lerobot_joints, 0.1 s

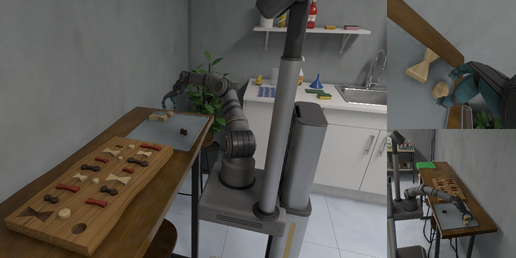R joints 69 52 41 55 -13 49 -31, 503 -411 53, 0 0 -100, 97 -24 0, 54, tips 13 5 104, 20 72 105, 6 72 105. Torso joints 589. Base. Camera -6 864 580, 25 -87 -43, -96 -28 1
{"j1.pos": 69.3, "j2.pos": 51.5, "j3.pos": 40.6, "j4.pos": 55.1, "j5.pos": -12.6, "j6.pos": 49.4, "j7.pos": -30.9, "grip.pos": 67, "thumb_x.pos": 13.0, "thumb_y.pos": 5.5, "thumb_z.pos": 104.5, "index_x.pos": 19.8, "index_y.pos": 72.1, "index_z.pos": 105.4, "middle_x.pos": 5.7, "middle_y.pos": 72.2, "middle_z.pos": 105.1, "t1.pos": 589.4, "forward.pos": 0.0, "left.pos": 0.0, "turn_left.pos": 0.0}

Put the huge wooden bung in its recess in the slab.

{"j1.pos": 69.1, "j2.pos": 51.7, "j3.pos": 40.1, "j4.pos": 55.0, "j5.pos": -12.9, "j6.pos": 48.8, "j7.pos": -30.6, "grip.pos": 67, "thumb_x.pos": 12.9, "thumb_y.pos": 5.4, "thumb_z.pos": 104.4, "index_x.pos": 19.8, "index_y.pos": 72.3, "index_z.pos": 105.4, "middle_x.pos": 5.6, "middle_y.pos": 72.4, "middle_z.pos": 105.2, "t1.pos": 589.4, "forward.pos": 0.0, "left.pos": 0.1, "turn_left.pos": 0.0}
